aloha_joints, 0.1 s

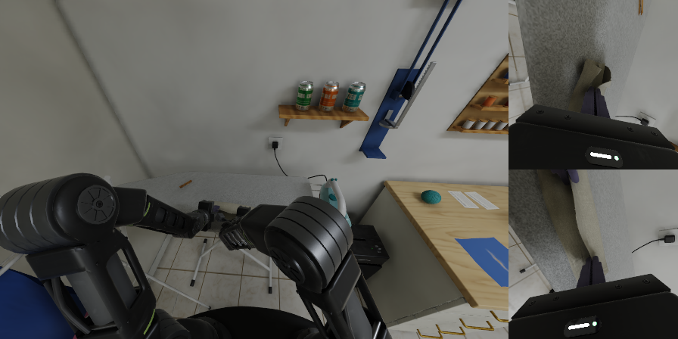R joints -65 47 -20 119 -93 39 48, 516 69 903, 76 -10 -64, 63 -8 77, 2. L joints -22 16 -34 142 -16 -28 -97, 533 223 902, 76 -10 -64, 63 -9 77, 2. Torso joints 542. Camera 57 8 1560, 76 6 -65, 8 -100 0
[-0.377, 0.285, -0.590, 2.479, -0.271, -0.483, -1.689, 0.02, -1.131, 0.820, -0.346, 2.079, -1.618, 0.676, 0.838, 0.02, 0.542]

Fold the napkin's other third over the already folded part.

[-0.364, 0.284, -0.580, 2.472, -0.290, -0.476, -1.668, 0.01, -1.130, 0.821, -0.346, 2.077, -1.619, 0.675, 0.838, 0.00, 0.542]
